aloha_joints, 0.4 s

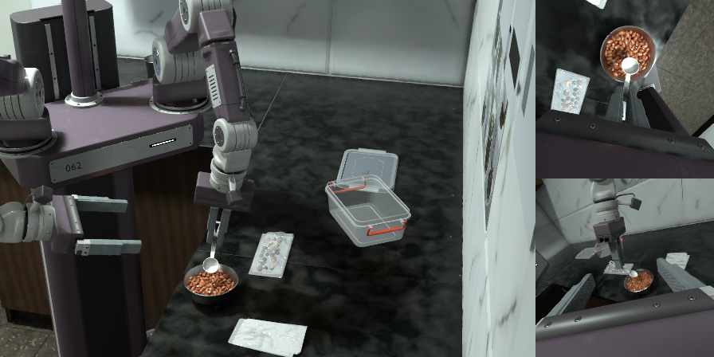R joints 30 53 117 68 77 18, 386 -100 211, 17 95 -27, 96 -22 -15, 110. L joints -12 44 103 9 45 151, 385 89 119, -21 -7 -97, -54 -82 18, 9. Torso joints 755. Camera 1590 -568 1036, -73 47 -49, 54 84 1
[-0.206, 0.762, 1.797, 0.158, 0.785, 2.634, 0.08, 0.517, 0.928, 2.050, 1.193, 1.350, 0.312, 1.00, 0.755]

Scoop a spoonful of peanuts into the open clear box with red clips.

[-0.248, 0.791, 1.726, 0.022, 0.913, 2.642, 0.06, 0.517, 0.929, 2.050, 1.193, 1.350, 0.312, 1.00, 0.755]
